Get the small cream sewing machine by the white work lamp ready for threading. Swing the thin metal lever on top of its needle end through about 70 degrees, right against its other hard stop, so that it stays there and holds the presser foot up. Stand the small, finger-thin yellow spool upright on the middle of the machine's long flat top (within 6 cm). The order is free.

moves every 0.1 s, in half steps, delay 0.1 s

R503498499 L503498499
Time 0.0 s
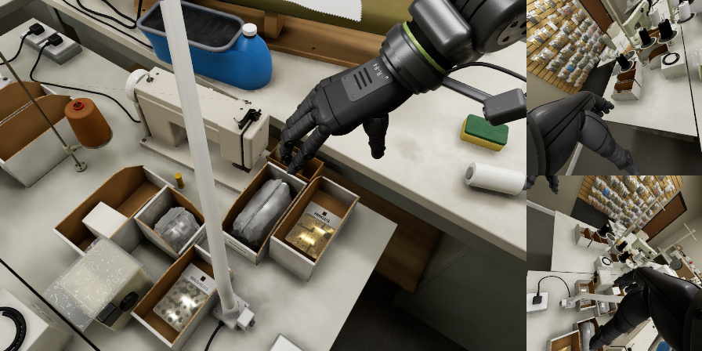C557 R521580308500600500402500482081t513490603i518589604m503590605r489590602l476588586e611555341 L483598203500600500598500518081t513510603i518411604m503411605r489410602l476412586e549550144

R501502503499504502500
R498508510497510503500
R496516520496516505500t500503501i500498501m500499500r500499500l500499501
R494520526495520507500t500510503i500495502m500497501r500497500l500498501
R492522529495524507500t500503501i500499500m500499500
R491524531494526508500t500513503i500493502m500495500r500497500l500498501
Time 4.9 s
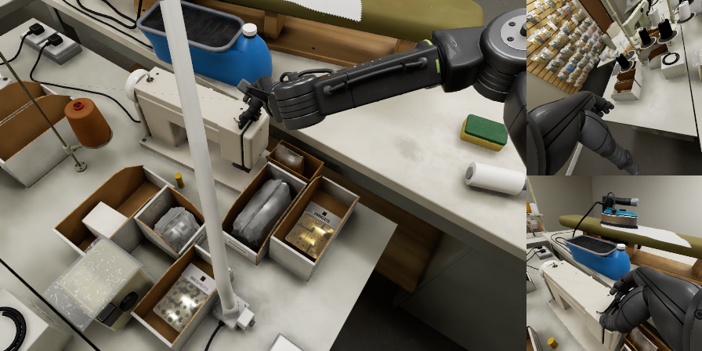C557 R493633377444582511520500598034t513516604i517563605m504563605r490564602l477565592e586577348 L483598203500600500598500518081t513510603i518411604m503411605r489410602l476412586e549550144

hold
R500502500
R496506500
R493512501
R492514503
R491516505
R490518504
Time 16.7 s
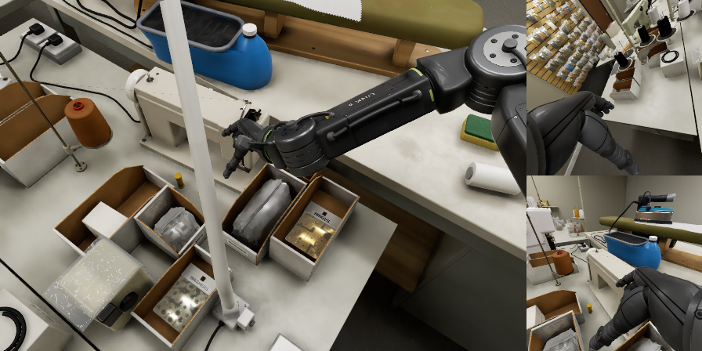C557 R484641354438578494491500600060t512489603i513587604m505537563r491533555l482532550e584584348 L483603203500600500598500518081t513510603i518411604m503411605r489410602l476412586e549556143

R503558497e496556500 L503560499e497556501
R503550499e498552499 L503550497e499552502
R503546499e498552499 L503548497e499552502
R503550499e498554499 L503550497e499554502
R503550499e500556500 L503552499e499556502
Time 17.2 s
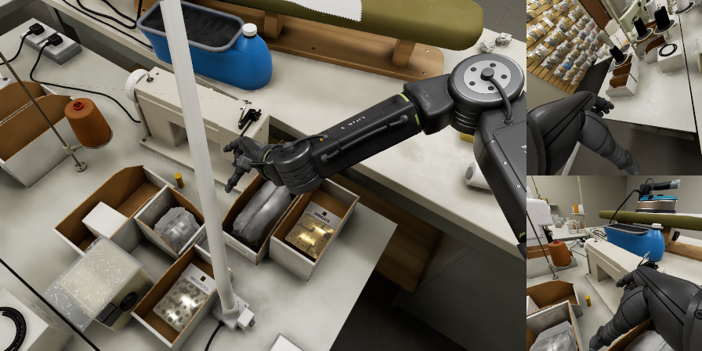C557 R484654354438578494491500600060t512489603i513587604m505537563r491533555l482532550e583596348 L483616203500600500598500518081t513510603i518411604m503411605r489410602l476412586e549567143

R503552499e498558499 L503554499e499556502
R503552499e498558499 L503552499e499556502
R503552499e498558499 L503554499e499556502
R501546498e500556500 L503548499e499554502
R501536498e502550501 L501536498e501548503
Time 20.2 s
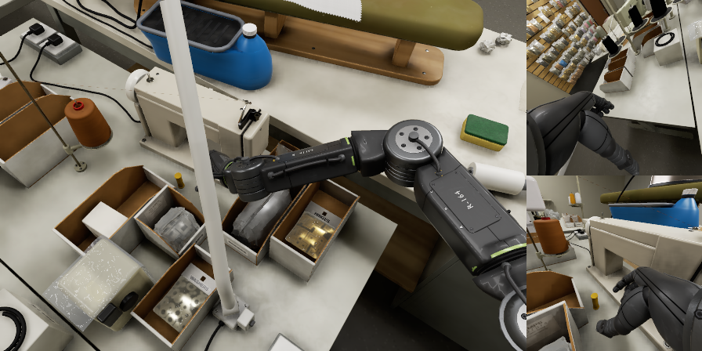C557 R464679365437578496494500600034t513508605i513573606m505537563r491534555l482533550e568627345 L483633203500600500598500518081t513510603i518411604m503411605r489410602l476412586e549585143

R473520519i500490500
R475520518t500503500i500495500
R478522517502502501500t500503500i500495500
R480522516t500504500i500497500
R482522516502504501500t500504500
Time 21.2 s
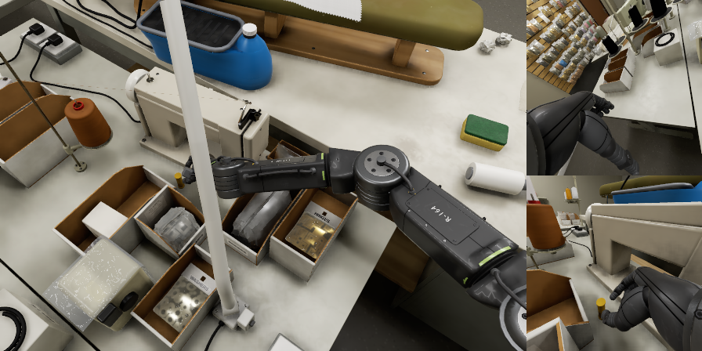C557 R455689373437578498497500600014t513521604i513558605m505536561r492533555l482533550e556636338 L483633203500600500598500518081t513510603i518411604m503411605r489410602l476412586e549585143

hold
hold
hold
R498498499
R496502500
R493506501
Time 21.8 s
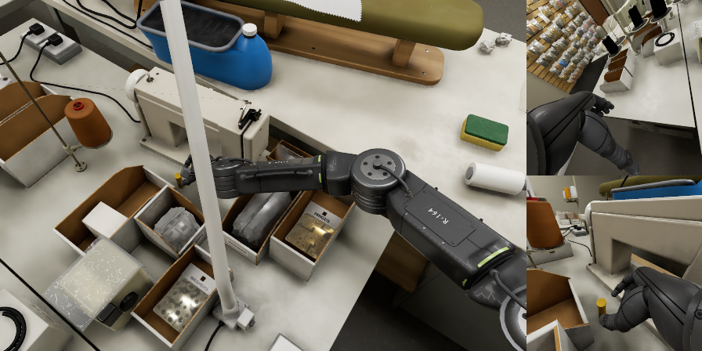C557 R454690373437578498498500600021t513516605i513563605m505537562r492534556l482533550e555637336 L483633203500600500598500518081t513510603i518411604m503411605r489410602l476412586e549585143

R494510504
R492510503
R493510506
R490510502
R490510502
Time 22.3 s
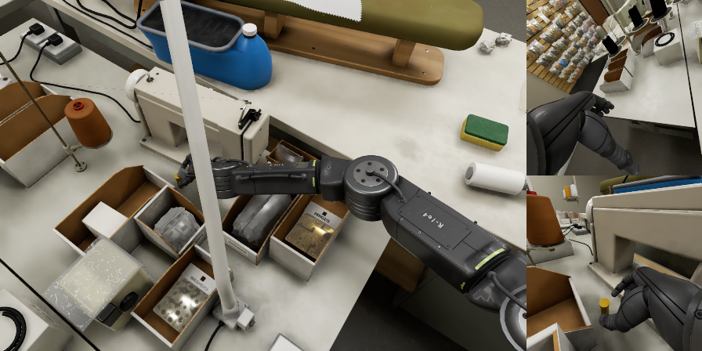C557 R452692374437578498497500600021t513516605i513563605m505537562r492534556l482533550e552639334 L483633203500600500598500518081t513510603i518411604m503411605r489410602l476412586e549585143

R491512501
R493512501
R494510500
R496506500
R498502499
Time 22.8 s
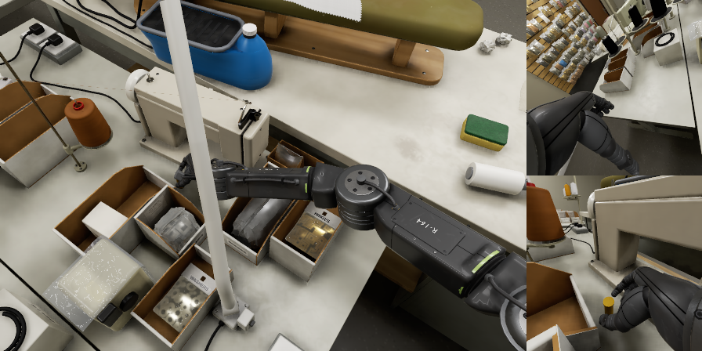C557 R449695375437578498498500600021t513516605i513563605m505537562r492534556l482533550e548641331 L483633203500600500598500518081t513510603i518411604m503411605r489410602l476412586e549585143

hold
R503498499
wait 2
Rt500504500i500498500
Rt500507500i500495500
hold
Rt500506500i500495500
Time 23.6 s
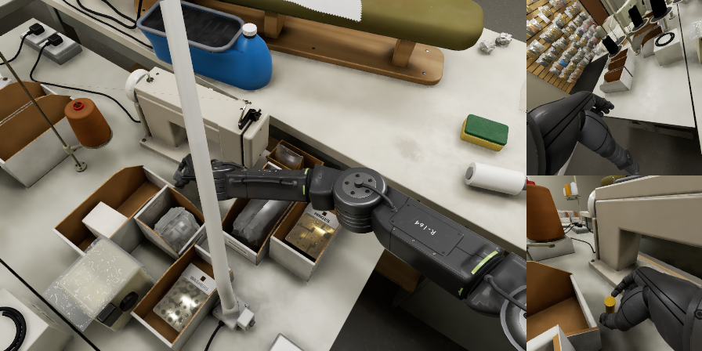C557 R449696375437578498498500600017t513519605i513561605m505536562r492534556l482533550e547642329 L483633203500600500598500518081t513510603i518411604m503411605r489410602l476412586e549585143

Rt500505500i500495500
Rt500504500i500495500
Rt499505500i500495500
Rt499505500i500495500
Rt500505500i501495500
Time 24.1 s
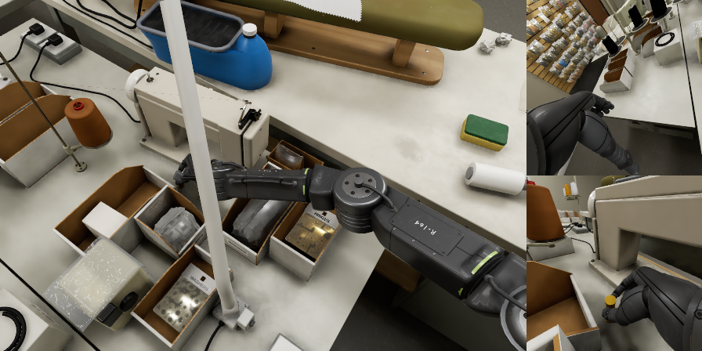C557 R449696375437578498498500600005t513527605i513554605m505536562r492534556l482533550e547642329 L483633203500600500598500518081t513510603i518411604m503411605r489410602l476412586e549585143

Rt501504499i501497499
Rt501507498i501494498m500500498r500500498l500500498
Rt501507497m500500497
Rt501508497i501492498r500500497l501500498
Rm500500497l501500498
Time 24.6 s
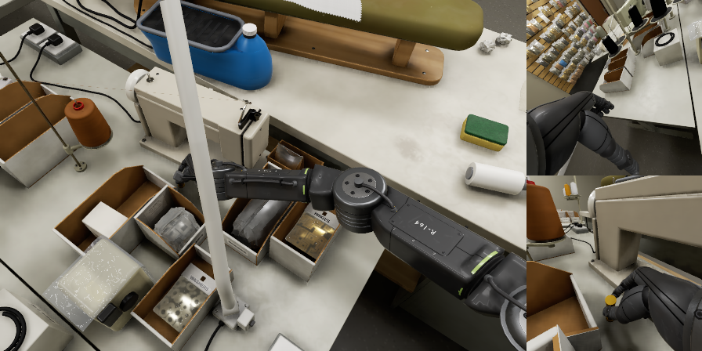C557 R449696375437578498498500600003t513529605i513552606m505537561r492534554l482533549e547642329 L483633203500600500598500518081t513510603i518411604m503411605r489410602l476412586e549585143

Rr500500498
hold
Rm500500498r500501498l500501498
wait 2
R503486497
R503474497
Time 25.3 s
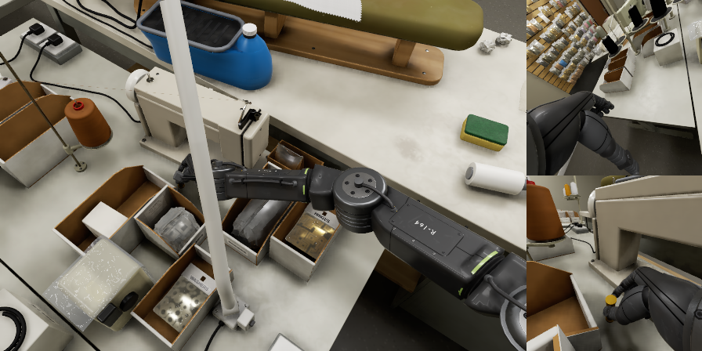C557 R449696375437578498498500600003t513529604i513552606m505537557r492534550l482534545e547642329 L483633203500600500598500518081t513510603i518411604m503411605r489410602l476412586e549585143

R504462495
R506456492
R508456492
R513460490500498500500
R519464486500496500500
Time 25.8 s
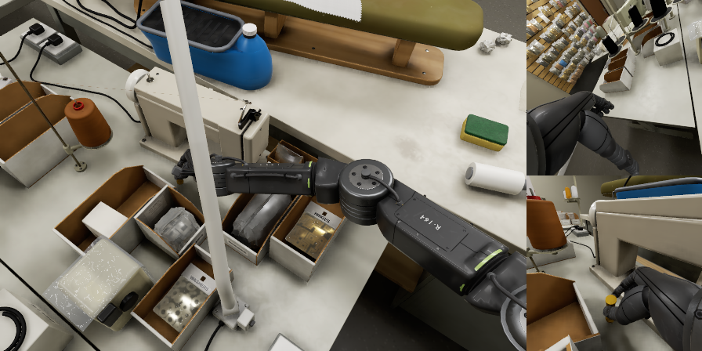C557 R449689374437578499498500600003t513529604i513552606m505537556r492534550l482534545e549639333 L483633203500600500598500518081t513510603i518411604m503411605r489410602l476412586e549585143

R524466480500494500500
R530466474499492502500
R538466466499490502500
R545468460500488500500
R550468458500488500500
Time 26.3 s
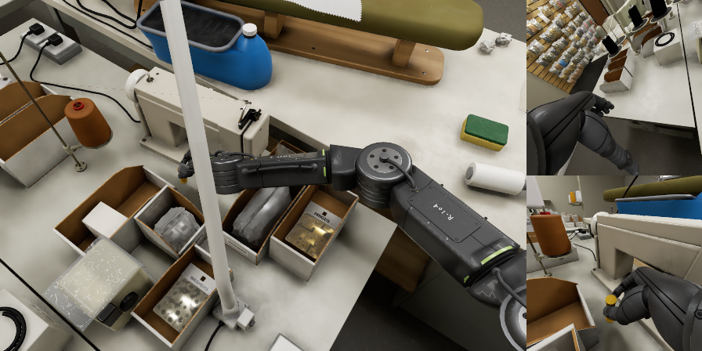C557 R454682370437578496494500600003t513529604i513552606m505537556r492534550l482534545e558634339 L483633203500600500598500518081t513510603i518411604m503411605r489410602l476412586e549585143

R551466461498488499500
R552464463498488499500
R551460467498488499500
R547456470500490500500
R545450475500490500500
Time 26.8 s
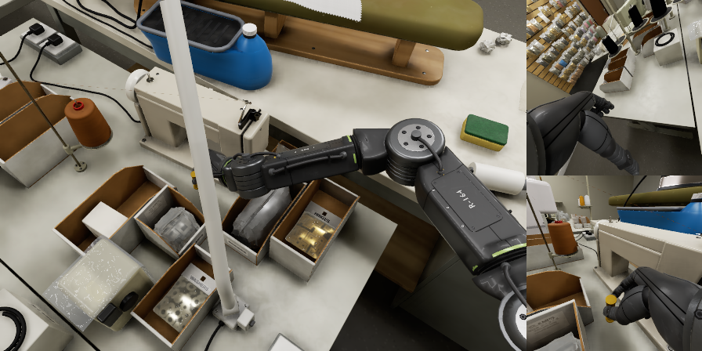C557 R465675362438578491486500599003t513529604i513552606m505537556r492534550l482534545e570625345 L483633203500600500598500518081t513510603i518411604m503411605r489410602l476412586e549585143

R544446477498492499500
R545440480498492499500
R544436482498492499500e548466509
R543432485500492500500
R539430490
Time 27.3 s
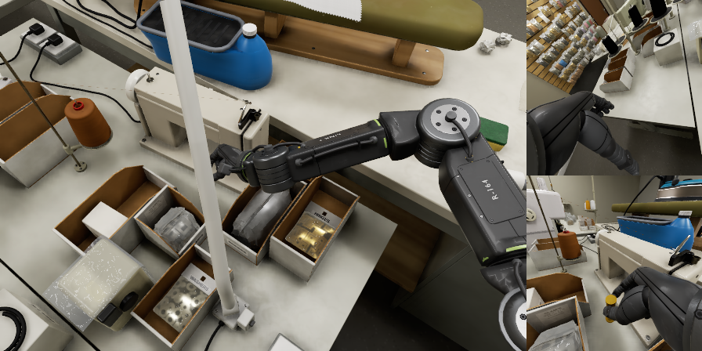C557 R474664357438578487480500598003t513529604i513552606m505537556r492534550l482534545e580616348 L483633203500600500598500518081t513510603i518411604m503411605r489410602l476412586e549585144

R535432495500496500500
R529436499
R523438507
R519440517500502500500
R516440530500506500500
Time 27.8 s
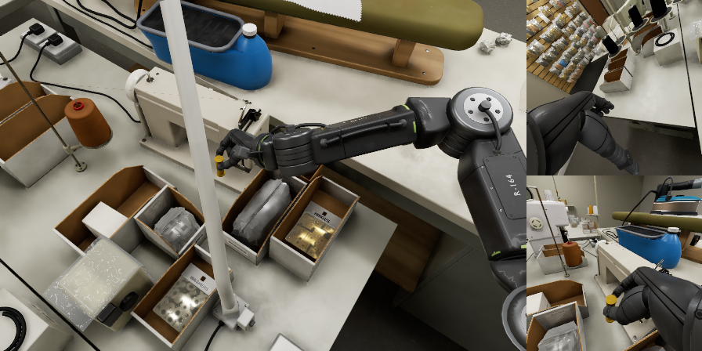C557 R480650357439578486477500597003t513529604i513552606m505537556r492534550l482534545e588611348 L483633203500600500598500518081t513510603i518411604m503411605r489410602l476412586e549585144

R513440542500508500500
R509442556500512500500
R508446564500514500500
R505452567500514500500
R502458568500514500500
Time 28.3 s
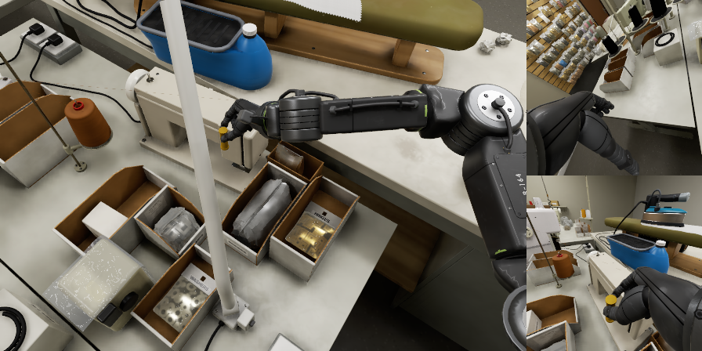C557 R483638366438578489484500599003t513529604i513552606m505537556r492534550l482534545e590609348 L483633203500600500598500518081t513510603i518411604m503411605r489410602l476412586e549585144

R496468566500516500500
R493474562502516501500
R490482561502516501500
R486486559502516501500
R479490556501518503500
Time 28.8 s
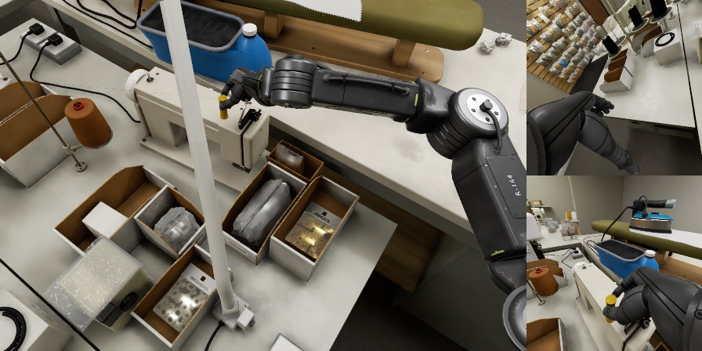C557 R482631381438578496494501600003t513529604i513552606m505537556r492534550l482534545e585612348 L483633203500600500598500518081t513510603i518411604m503411605r489410602l476412586e549585143

R473490554501518503500
R470492550502518501500
R469494548502518501500
R469498543502516501500
R469500537502514501500
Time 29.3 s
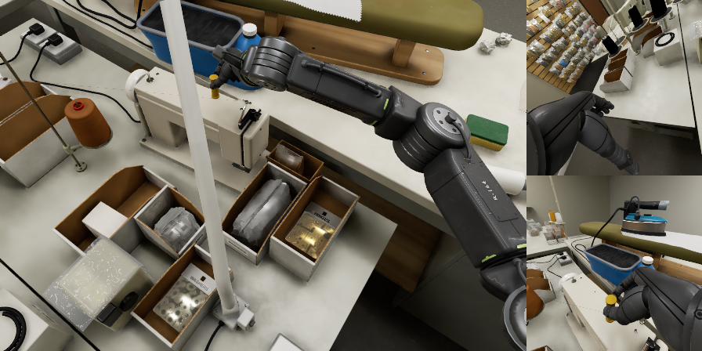C557 R476630393438578503506501600003t513529604i513552606m505537556r492534550l482534545e572619346 L483633203500600500598500518081t513510603i518411604m503411605r489410602l476412586e549585143

R469504533502510501500
R471508529502510501500
R472514525
R474518522504508502500
R476520516
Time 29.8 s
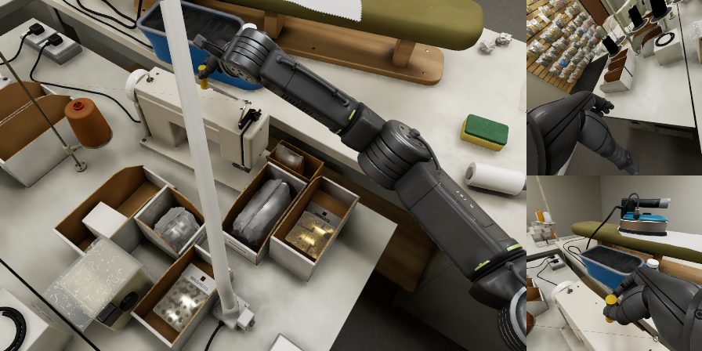C557 R469632401438578507514501599003t513529604i513552606m505537556r492534550l482534545e557622340 L483633203500600500598500518081t513510603i518411604m503411605r489410602l476412586e549585143

R479520513
R486512507
R495504502502502501500
hold
hold
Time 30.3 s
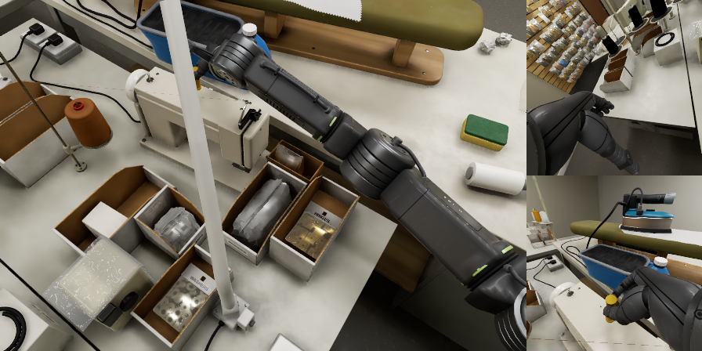C557 R465636404438578510516500599003t513529604i513552606m505537556r492534550l482534545e550622336 L483633203500600500598500518081t513510603i518411604m503411605r489410602l476412586e549585143

hold
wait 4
R505498498
R505502498
R504506500503500499500
R503510499
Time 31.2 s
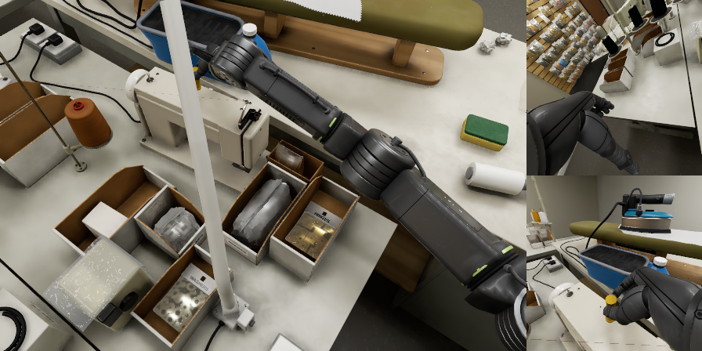C557 R465636404438578511516500599003t513529604i513552606m505537556r492534550l482534545e550622336 L483633203500600500598500518081t513510603i518411604m503411605r489410602l476412586e549585143

R501512498504500500500
R502512496504500500500
R502512496505500498500
R502512496
R502512496503500499500
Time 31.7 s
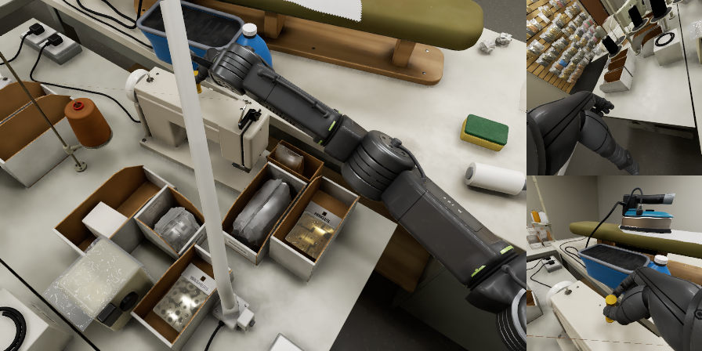C557 R465639405439578513517497599003t513529604i513552606m505537556r492534550l482534545e551624336 L483633203500600500598500518081t513510603i518411604m503411605r489410602l476412586e549585143

R502512496504500500500
R501512498504500500500
R501510498504500500500
R501510498503500499500
R502506496
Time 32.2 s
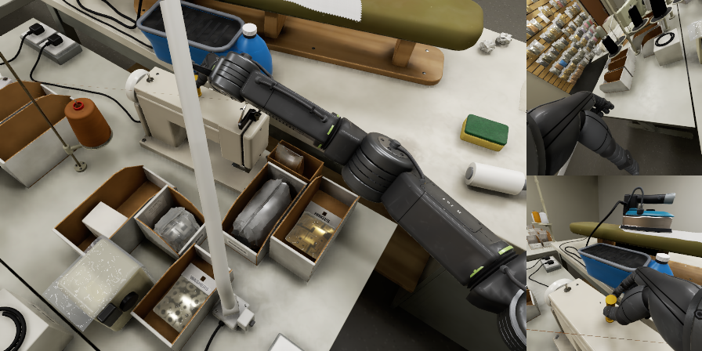C557 R464642405439578515517494598003t513529604i513552606m505537556r492534550l482534545e551625336 L483633203500600500598500518081t513510603i518411604m503411605r489410602l476412586e549585143

R503504497
hold
hold
hold
R503500497
hold
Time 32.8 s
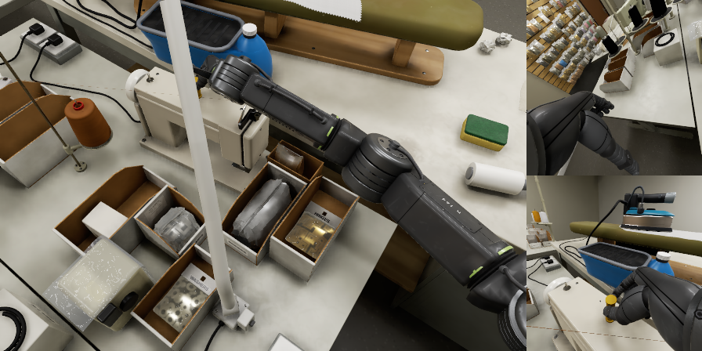C557 R464643405440578515516493598003t513529604i513552606m505537556r492534550l482534545e551626336 L483633203500600500598500518081t513510603i518411604m503411605r489410602l476412586e549585143

R503500497
hold
R503500497
hold
hold
R503498497
hold
hold
R503498499
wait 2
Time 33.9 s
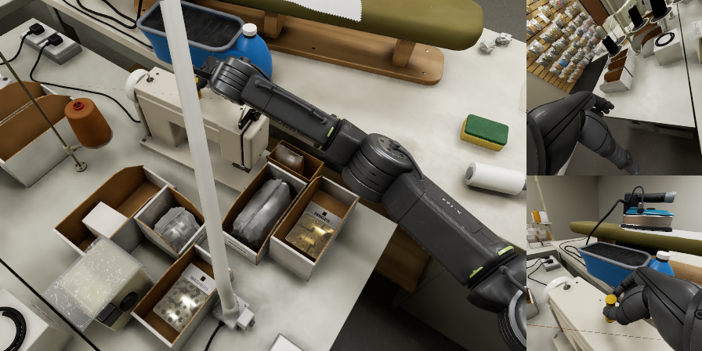C557 R464643404440578515516493598003t513529604i513552606m505537556r492534550l482534545e551626336 L483633203500600500598500518081t513510603i518411604m503411605r489410602l476412586e549585143

Rt500504500i500495499
Rt500501500i500499500
Rt500499500i500501500
Rt500499500i500502500
Rt500498500i500502500
Rt500497500i500503500
Rt500492500i500507500m500500502r500500502l500500501
Rt500491499m500501503r500500503
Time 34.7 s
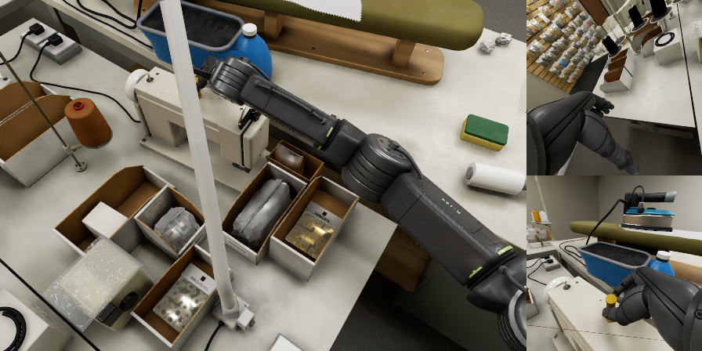C557 R464644405440578515516493598007t513526605i513555606m505537556r492534550l482534545e551626336 L483633203500600500598500518081t513510603i518411604m503411605r489410602l476412586e549585143

Rm500501503
Rm500500504l500500501
Rt500498500m500499503r500500502l500500501
Rl500500501
Rl500500501
Rr500500501l500500501
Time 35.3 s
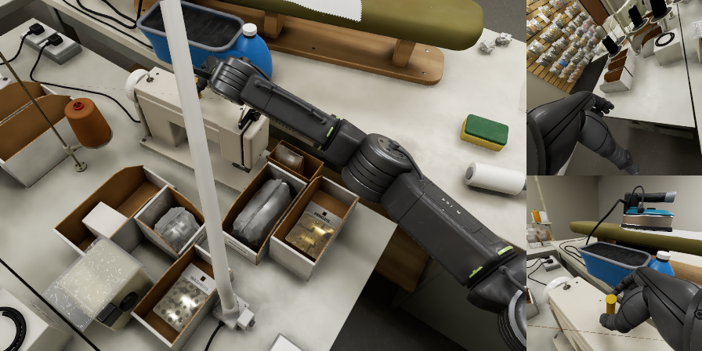C557 R464644404440578515516493598019t513517604i513561606m505536562r492534555l482534548e551626336 L483633203500600500598500518081t513510603i518411604m503411605r489410602l476412586e549585143

Rl500500501
Rl501499502
hold
Rl500500501
R505496498l500500501
R507488499
R510478498
R512468496
R515462495
R519460495
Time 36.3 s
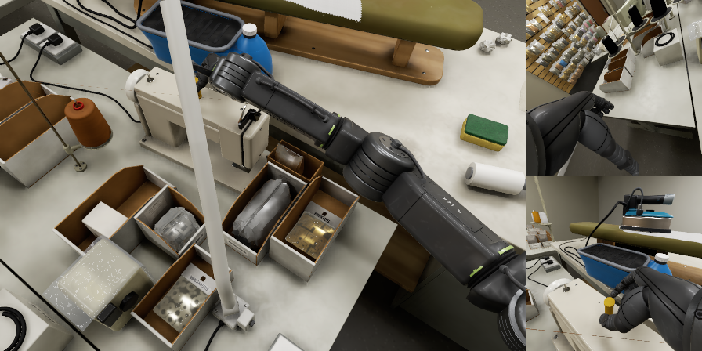C557 R465641404440578515517493598019t513517604i513561606m505536562r492534555l482533550e552625337 L483633203500600500598500518081t513510603i518411604m503411605r489410602l476412586e549585143

R522460494
R526460489
R530458486t500499500i500501499
R536460480t500497500i500503499
R540462476t500499500i500502499
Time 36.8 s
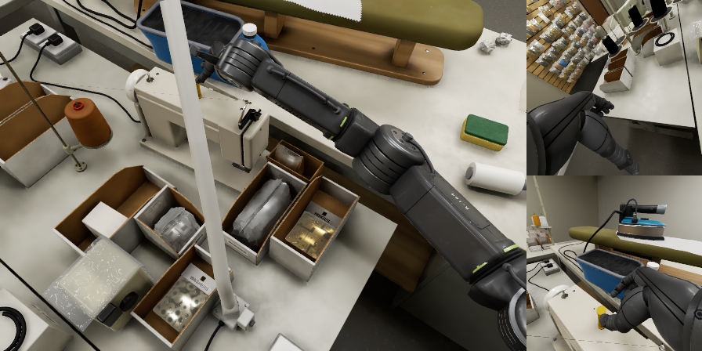C557 R469633403440578516517493598020t513517604i513561606m505536562r492534555l482533550e557624340 L483633203500600500598500518081t513510603i518411604m503411605r489410602l476412586e549585143

R545464469t500495500i500505500
R547466465t500497500i500503500
R548470464t500493500i500507500
R547474465t500498500i500502500
R547476465t500494500i500506500
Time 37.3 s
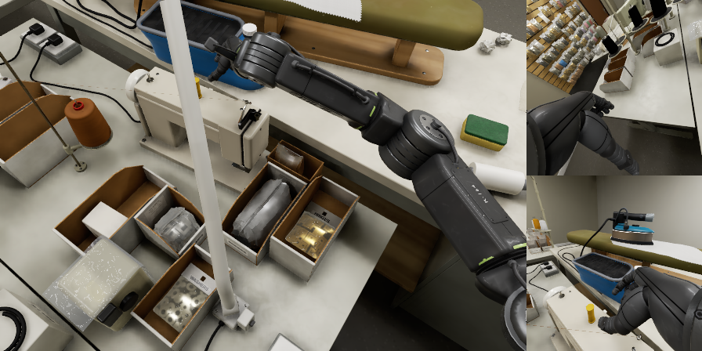C557 R478626397439578516517493598028t513512604i513567605m505536562r492534555l482533550e569620345 L483633203500600500598500518081t513510603i518411604m503411605r489410602l476412586e549585143

R548476464t500498500i500501500
R548476462t500493500i500506500
R548478462t500499500i499501500
R548478462t500494500i499506500
R548480462t500499500i500501500
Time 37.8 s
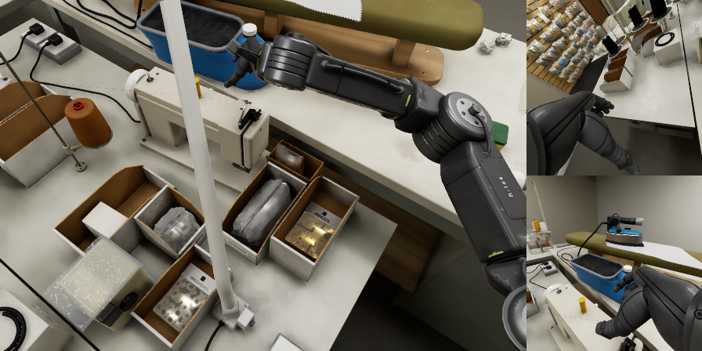C557 R487621390439578516517493598037t513505604i513574605m505536562r492534555l482533550e582613348 L483633203500600500598500518081t513510603i518411604m503411605r489410602l476412586e549585143

R547482461t500493500i500506500e553460498
R545484460t500498500i500501500e550452495
R543486459t500493500i500507500e550446490
R541488459t500498500i500503500e547446487
R540490460t500494500i500507500e546448484
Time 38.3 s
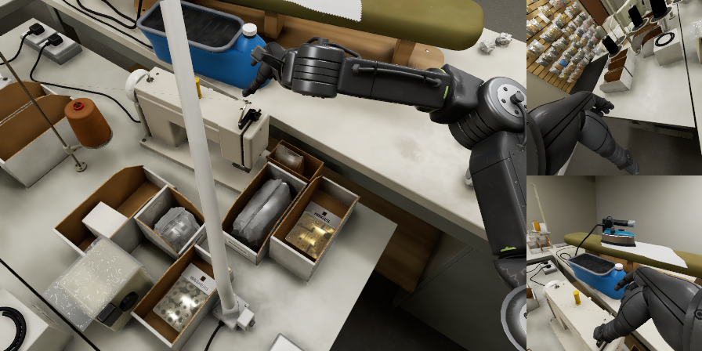C557 R497618382439578516517493598046t512499604i512579605m505536562r492534555l482533550e593604347 L483633203500600500598500518081t513510603i518411604m503411605r489410602l476412586e549585144

R538492462t500492499i500507499e540448482
R536492465e536450480
R534494466e533452479
R531494472e528456479
R528496475e523464481
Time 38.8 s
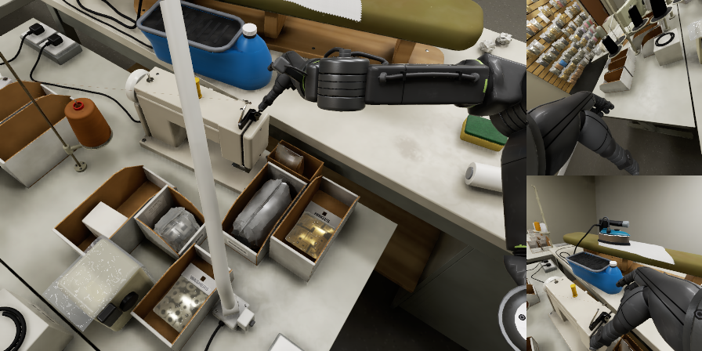C557 R504616374439578516517493598059t512490603i512587604m505536562r492534555l482533550e602592344 L483633203500600500598500518081t513510603i518411604m503411605r489410602l476412586e549585144

R520496482e516478487
hold
hold
hold
hold
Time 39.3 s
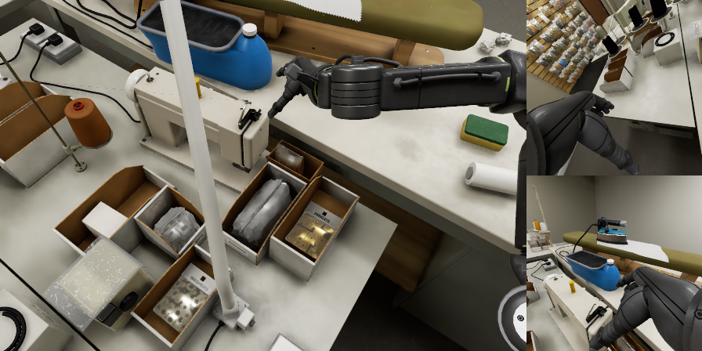C557 R507616371440578515517493598060t512489603i512587604m505536562r492534555l482533550e606588341 L483633203500600500598500518081t513510603i518411604m503411605r489410602l476412586e549585144

hold
hold
hold
hold
hold
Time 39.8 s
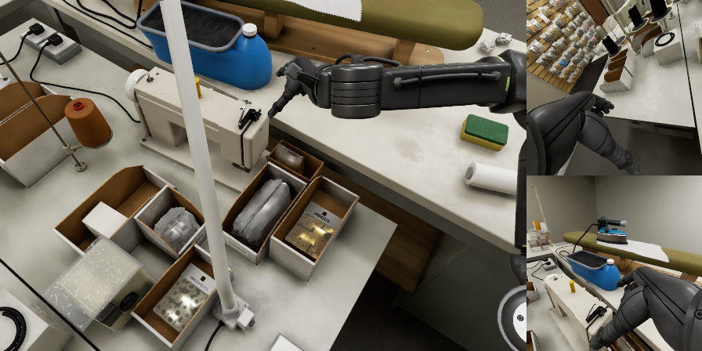C557 R507616371440578515517493598060t512489603i512587604m505536562r492534555l482533550e606588341 L483633203500600500598500518081t513510603i518411604m503411605r489410602l476412586e549585144

hold
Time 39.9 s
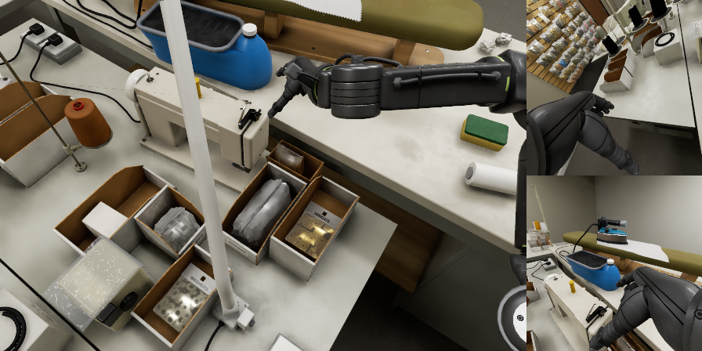C557 R507616371440578515517493598060t512489603i512587604m505536562r492534555l482533550e606588341 L483633203500600500598500518081t513510603i518411604m503411605r489410602l476412586e549585144

hold
hold
hold
hold
hold
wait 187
done
